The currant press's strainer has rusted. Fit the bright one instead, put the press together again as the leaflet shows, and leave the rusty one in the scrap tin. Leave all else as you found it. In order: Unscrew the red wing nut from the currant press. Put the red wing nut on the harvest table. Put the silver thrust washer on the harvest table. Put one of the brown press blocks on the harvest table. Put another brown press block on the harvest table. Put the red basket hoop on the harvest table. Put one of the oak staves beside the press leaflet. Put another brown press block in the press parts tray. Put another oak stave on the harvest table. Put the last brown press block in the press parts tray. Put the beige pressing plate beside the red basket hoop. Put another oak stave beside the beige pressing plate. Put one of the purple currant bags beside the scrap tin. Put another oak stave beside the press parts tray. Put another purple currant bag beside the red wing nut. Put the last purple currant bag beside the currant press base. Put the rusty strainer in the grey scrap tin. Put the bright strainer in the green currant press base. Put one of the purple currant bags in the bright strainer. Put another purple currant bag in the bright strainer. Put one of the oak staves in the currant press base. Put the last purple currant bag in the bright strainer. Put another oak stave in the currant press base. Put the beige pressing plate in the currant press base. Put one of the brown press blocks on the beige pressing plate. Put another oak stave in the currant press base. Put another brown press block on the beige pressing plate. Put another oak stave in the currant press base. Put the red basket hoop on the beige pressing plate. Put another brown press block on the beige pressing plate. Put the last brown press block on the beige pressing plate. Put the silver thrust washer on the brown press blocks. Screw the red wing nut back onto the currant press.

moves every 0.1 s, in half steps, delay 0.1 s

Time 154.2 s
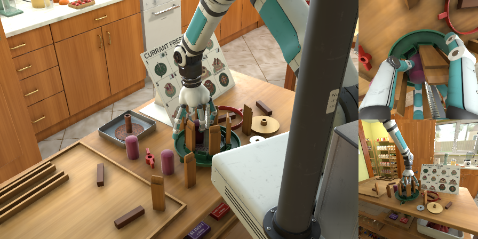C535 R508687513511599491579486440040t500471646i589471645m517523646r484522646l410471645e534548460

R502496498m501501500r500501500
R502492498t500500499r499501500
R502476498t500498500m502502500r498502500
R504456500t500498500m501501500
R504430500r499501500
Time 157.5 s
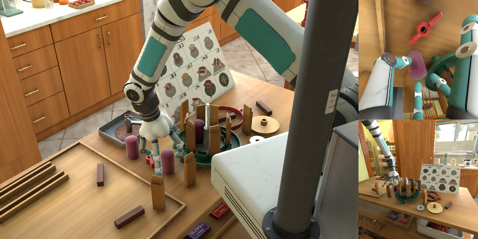C535 R482695486526597504595474515056t500464646i613463629m521529647r479529647l388463630e512551445

R502504498t500504500m497496500r503496500
Rt500504500m497496500r503496500
R504500500t500504500m497496500r503496500
R504500500t500504500m497496500r503496500
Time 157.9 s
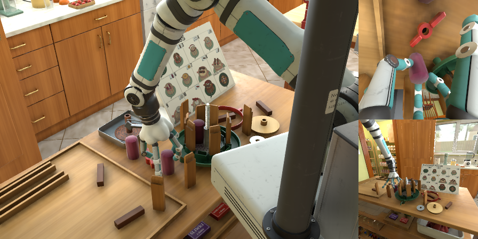C535 R482697486525597504595474516044t500469646i613463629m517524647r483524647l389464631e511553446

Rt500504500m497496500r503496500
Rt500501499m499498499r501498499
Rt500506497i497501503m496495497r504495497l500500499
R502496498t500511495i494502505m494492495r506492495l503501503
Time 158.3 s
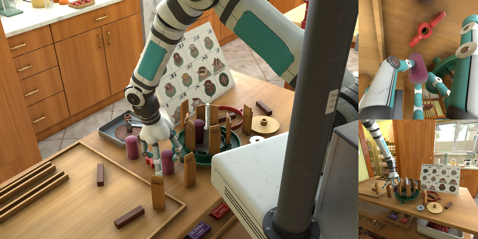C535 R482697486525597504595474516039t500471646i613463629m516521647r484522647l389464631e511553446

R502478498t500513495i494502505m493491495r507491495l506502505
R502454498i494502505l506502505
R506424500500496500500i494502505l506502504
R508402502500492500500i494502505l505502504
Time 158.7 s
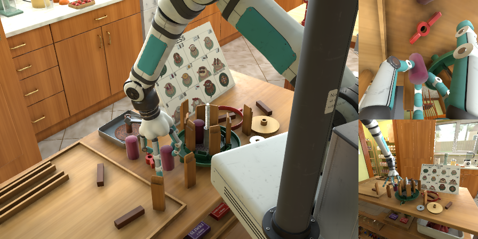C535 R482690486525597504595474516036t500473646i606465635m515521646r485521646l396466637e513550444

R516392506500484500500t500512494i494502504l504501503
R526390509500476500500i494502504l505501503
R536394513500466500500i495502503l501500501
R544400515500456498500i494502503
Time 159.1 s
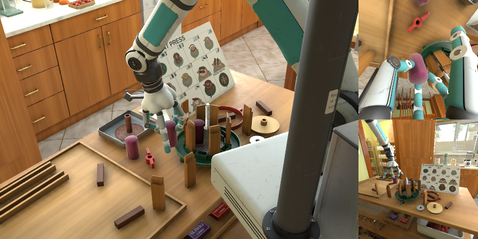C535 R486667488524597508592475530036t500473646i598468641m515521646r485521646l402468641e523535437

R553408516500450498500l501501501
R555414516500446500500i495502502l501501501
R559422518500442500500i495502502l499500500
R561432518500440498500
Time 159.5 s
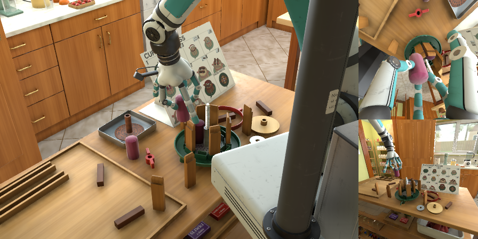C535 R498645492518597518569475568036t500473646i591471644m515521646r485521646l401468641e543520425

R565446520500436498500
R565462522500434500500
R557490520500444500500
R545518517500456498500
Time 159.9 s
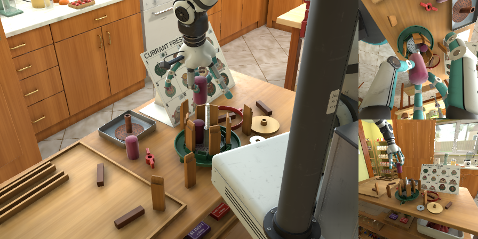C535 R510637497508597524535475590036t500473646i589471645m515521646r485521646l401468641e553515418

R526550509500474498500
R512570504500490500500
R504564500
R502546498
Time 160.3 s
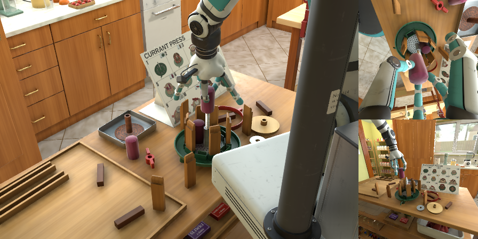C535 R515649499505597525519475595036t500473646i589471645m515521646r485521646l401468641e552516422

R502522496
hold
hold
hold
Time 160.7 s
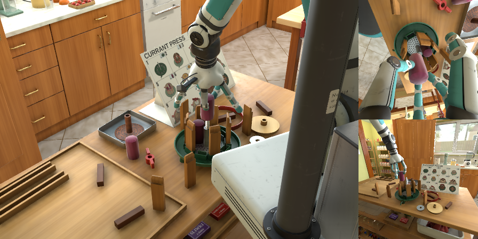C535 R514654499505597525519475595036t500473646i589471645m515521646r485521646l401468641e550518426

R502502502494500502500
R502512502486500502500
R504532502
R504548502
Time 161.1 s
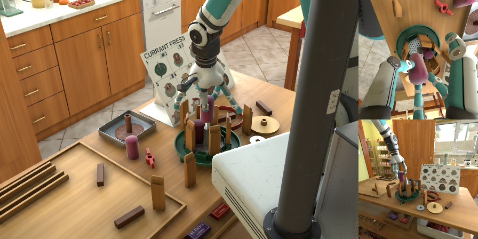C535 R514656499504598519519480596036t500473646i589471645m515521646r485521646l401468641e549519428

R504556498
R502558496
R502560498
R504560500
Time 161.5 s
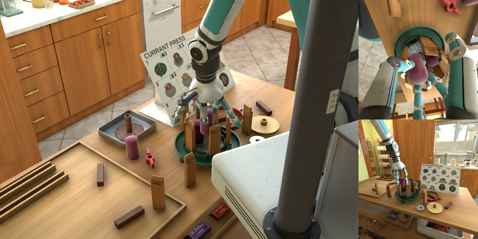C535 R514670499504598519519481596036t500473646i589471645m515521646r485521646l401468641e544524436

R504560500
R504558498
R504550498
R504540498
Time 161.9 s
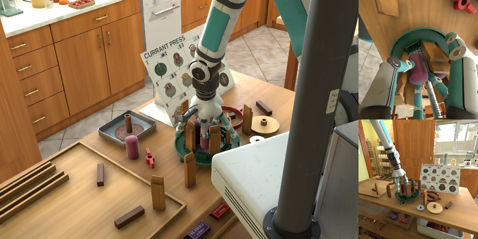C535 R515683499504598519519481596036t500473646i589471645m515521646r485521646l401468641e539531445

R502522498
R502506498
R502504500498500500500
hold
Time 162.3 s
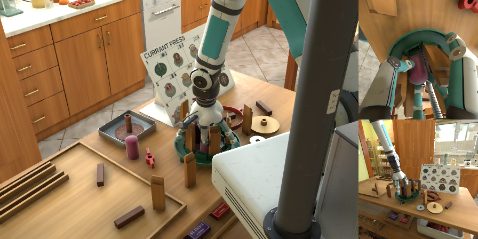C535 R514688499504598519520481596036t500473646i589471645m515521646r484521646l401468641e537535449

hold
R504498498t500509496m495494497r506494497l499500499
Rt500503499m498498499r502498499l499500500
Rt500499500m500501500r499500500
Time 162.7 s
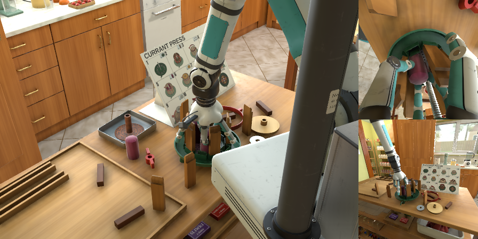C535 R514688499504598519520481596037t500473646i589471645m515521646r485521646l403469642e537535449

R502496500r499500500
R502494500m500501500r500501500
R502492498t500500499m501501500r500501500l501500501
R502474498t500497500i502499499m502503500r498503500l500500501
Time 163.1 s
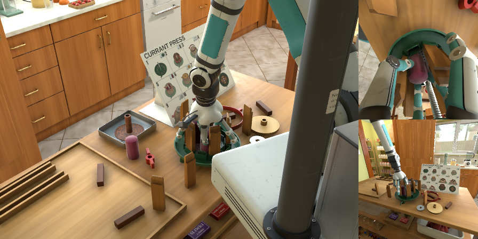C535 R514687499504598518520481596040t500471646i589471645m516522646r483522646l401468641e537534448

R504452500t500497500m502504500l499500500
R504428500t500498500i503499499m502503500l498499499
R504408500i512496493r499502500l493498495
R502398500i516495490l494498495
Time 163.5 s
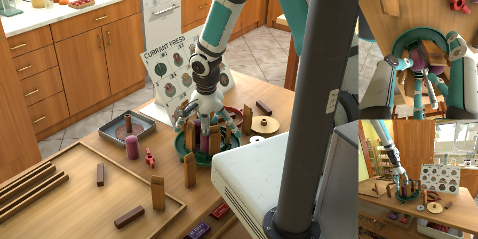C535 R515675499504598519520481596046t500468646i592470644m518525646r482524646l400468640e541529443

R500400498t500499500i515495490m501501500l490496491
R494418488498500500500i511496492l492497493
R485440474496502500500i507498494r500501500l491497493
R468468449494504500500l494498495
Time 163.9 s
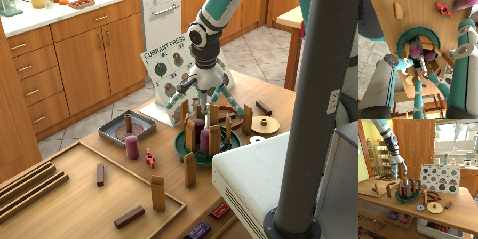C535 R513654496504598517520482596049t500468646i610464631m519526646r481526646l392465634e549519427

R450490422492504502500i503499498m500499500r501499500l495498495
R437508406492504502500t500504500m497496500r503496500l497499497
R431518400490504502500t500507500m495493500
R429522398488504504500t500509500m497497500r503496500
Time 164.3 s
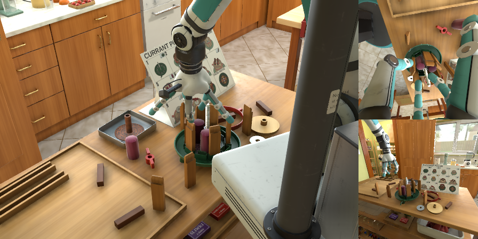C535 R501654480503599513523487596044t500470646i613463629m518524646r483524647l389464631e548517422

R431524398488506504500t500504501m497496500r503496500
R433528400490506504500m499499500r501498500
R435530404490504504500t500502499i499500501m497496499r502497499l499500499
R443536414490504504500t500502500i500500501m500499500r501499500l498499498
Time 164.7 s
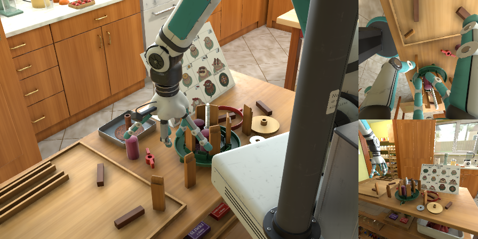C535 R485660457502600505527494596034t500475647i613463629m515520646r485520647l389464631e540519418

R454542429490504504500t500502499m499499499r501499499
R471544455t500506497i497501503m497496498r503495498l500500499
R487540480t500501500i499500500m500500501r500499500l498500498
R500524494t500504499i499500500m498497499r502497499l500500499
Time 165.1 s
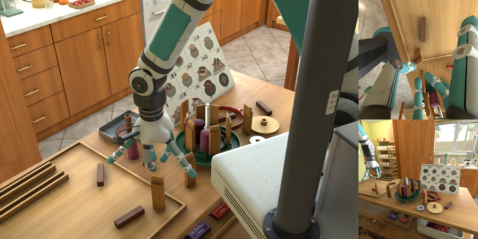C535 R476669444501600501529499596026t500480645i611464631m512517645r487517645l390464632e530523417

Rt500507497i497501502m496495497r504495497l501501501
Rt500497501i502499498m501501501r499501501l498499498
Ri506498495r498503502l498499498
R502502500i509498492l496499497
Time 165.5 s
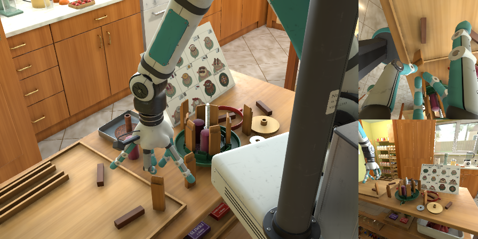C535 R476671444500600500529500596025t500479645i608465634m512517646r488516645l392465634e528524418

R504520502i504499496l496499497
R506540506t500501500i502500498m499499500r500500501l495498495
R506546504t500504500m497496500r503497500l497499497
R504540500r503496500
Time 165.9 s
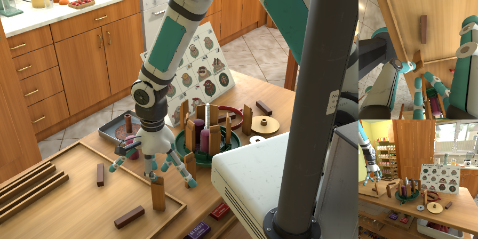C535 R477677445500600500529500596028t500478646i612464629m513518647r487518647l390464631e525526420

R504522500t500504501m497496500r503496500
R502506500t500504501m497496500r503496500
R502500498t500505500m497496500r503496500
R502500498t500506500m497495500r503495500
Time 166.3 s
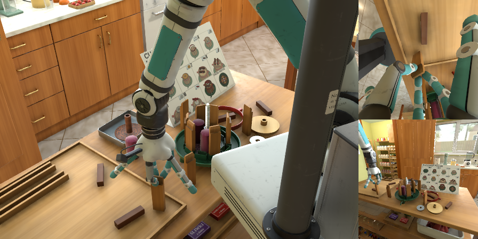C535 R477682445500600500529500596017t500484647i613464629m509513647r491513647l390464631e521530422

R502502498t500506500m497495500r503495500
Rt500505500m496495500r503495500
R504500500t500502499m499498499r502498499
Rt500507495i498500502m496494495r504494495l499500499
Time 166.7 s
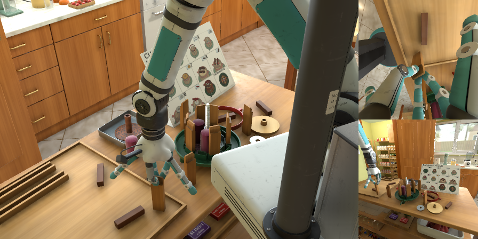C535 R477682445500600500529500596008t500488648i613464629m507509648r493509648l390464631e521530423

Rt500513491i494502505m493490492r507490492l502501501
Rt500517489m490487490r509488490l505501504
R502494498i494502505m491488491l506502504
R502478498i494502505l504501503
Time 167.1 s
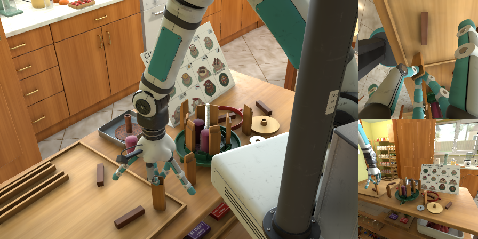C535 R477682445500600500529500596005t500490646i607466634m506508647r494508646l397466638e521530423

R502460502i494502505r508489492l502501502
R499446520i494502504
R493442544i494502504
R486452576500502500500i493502504l501500500
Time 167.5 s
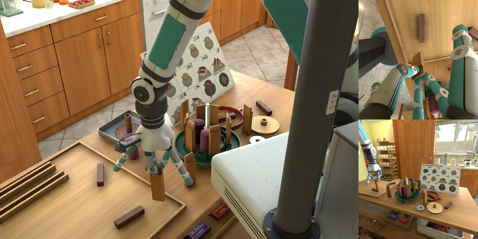C535 R476673448500600500529500596005t500490646i600468639m506508647r494508646l400468640e525526421

R485466603i493502504l501500500
R499478614500504500500i494502503l502501501
R519482611500504500500i495501503l505502503
R555486588500504500500i496501502l506502503
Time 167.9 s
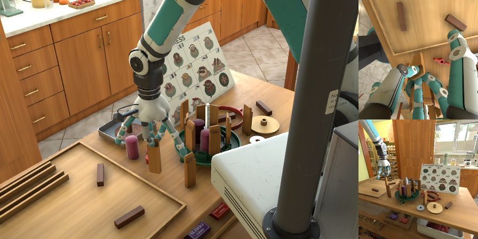C535 R475667471500600500531501595005t500490646i593470643m506508646r494508646l402468640e528527428

R586490561502504500500
R607494535502504500500l504501502
R611494517502504500500l504501502
R592496507
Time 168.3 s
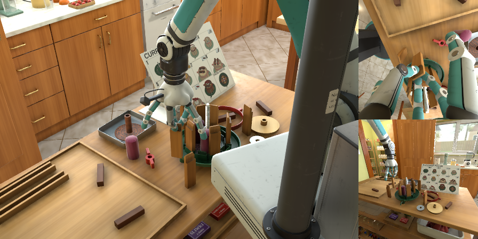C535 R497665483499600500534501594005t500490646i590471645m506508646r494508646l409470644e539524433

R568500506
R546504515500502498500
R529504525
R519506531
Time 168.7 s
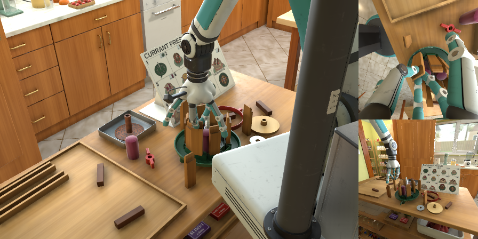C535 R507666486500600500535500594005t500490646i590471645m506508646r494508646l410471645e543523434

R517508531
R511504520
hold
hold
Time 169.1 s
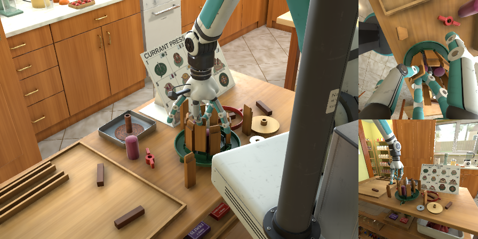C535 R509667492500600500535500594005t500490646i590471645m506508646r494508646l410471645e544525438

R502498498
hold
R506502502
R508504506
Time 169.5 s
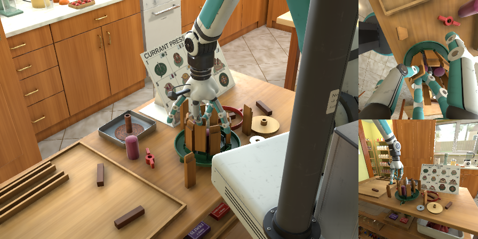C535 R509667492500600500535500594005t500490646i590471645m506508646r494508646l410471645e544525438

R508504506500500502500
R504506504
R504508500
R502510500
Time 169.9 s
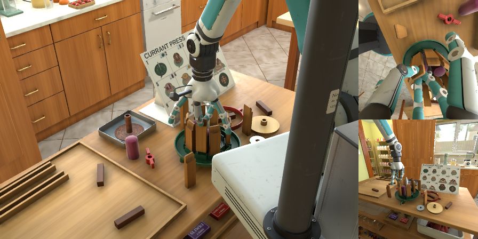C535 R510669493499600500535501594005t500490646i590471645m506508646r494508646l410471645e544526439

R504510498
R504508498
R502508500
R502510500
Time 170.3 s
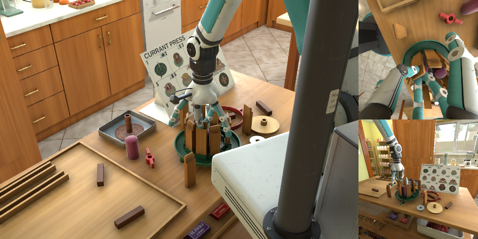C535 R510672493499600500535501594005t500490646i590471645m506508646r494508646l410471645e542527441

R502510500
R504508498i499500500m492487491r507489492
R504508498
R504510498
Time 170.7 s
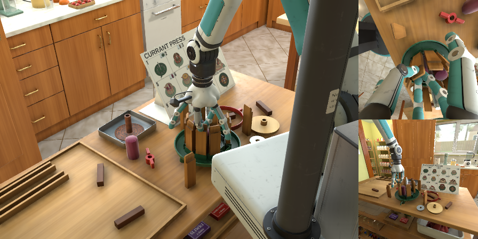C535 R510674493499600500535501594005t500490646i589471645m506508646r494508646l410471645e542528443

R502510500
R502508500
hold
R502498498
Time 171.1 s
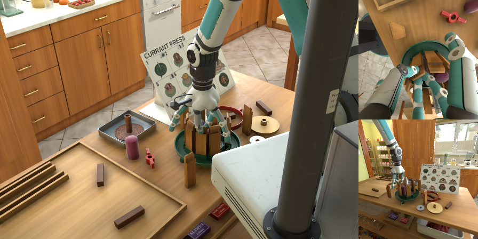C535 R510676493499600500535500594005t500490646i589471645m506508646r494508646l410471645e541529444

hold
hold
R504498500
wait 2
Rt500514492m493488492r506490494
R502496498t500506496m497495496r503495497
Rt500499500m500501500r500500499
R504496498r500501500
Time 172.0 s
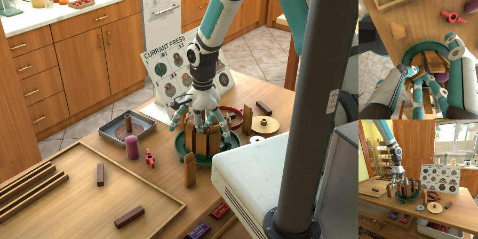C535 R510676493499600500535501594005t500489646i589471645m506508647r493508646l410471645e541529444

R504496500m500501500r500501500
R502492500t500500499m501500500r500501500
R502474500t500499499m501501499r499501499
R502452500t500494499i504499498m503504499r497504499l496499498
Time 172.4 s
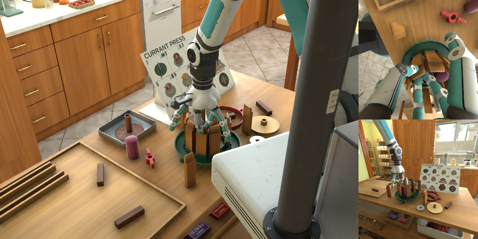C535 R510675493499600500535501594009t500487647i589471645m507510647r493510647l410471645e541529443

R494440500500498500500t500491500i514496492m505507500r495507500l487496492
R478440503504494498500t500490501i516495491m506509501r494508501l484495490
R446460510510484496500i513496492
R414484515516476496500t500499500i511497492m501502500r499502500l490497492
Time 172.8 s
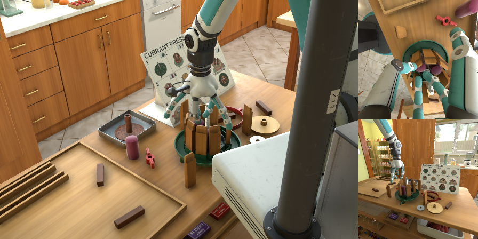C535 R506662494500600502532498595027t500477646i602467638m513517647r487517646l398467637e543524435

R397504519520470495500t500498500i508497493m502503500r498503500l492497493
R389516521522468497500t500495500i506498495m503505500r496505500
R389522519522468499500t500491500m505508500r494508500
R390524517522468499500t500489500m506509500r494509500l498499499
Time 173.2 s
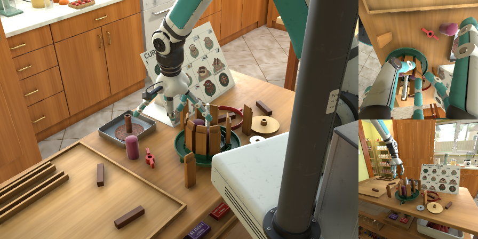C535 R482664499502598517509483598037t500473647i612464630m515522647r484521646l389464630e530531437

R393528519524468501500t500491500m506508500r495508500
R399538519522468503500m504505500
R416554517518474503500
R440568514514482504500r499501500
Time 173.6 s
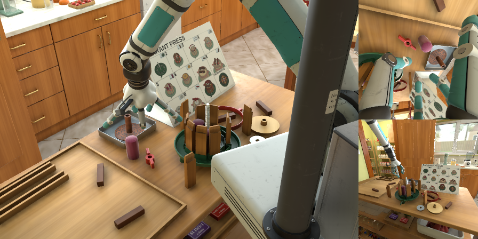C535 R461670503497595531488469594057t500463647i612463630m521530647r479529646l387463629e519538438

R470564507508490504500i500500499
R494548502
R504524500i501500499
R506508498i502499498
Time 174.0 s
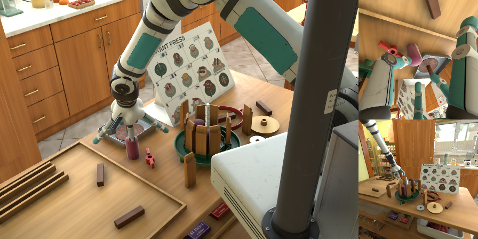C535 R452684505492593537481463591059t500463647i610464631m522530647r478530646l387463629e511549441

hold
Ri504499496
R502500500
R502512502
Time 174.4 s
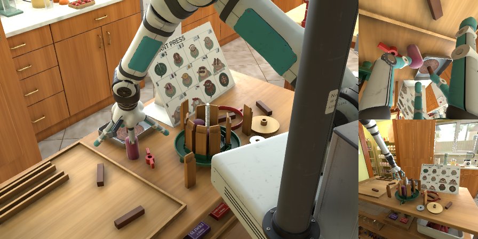C535 R452685505492593537481462591059t500463647i611464631m522530647r478530646l387463629e511549442

R502526506
R502538504
R502542502t500502500i502499498m499498500r501499500
R502538498t500505500m497496500r502496500
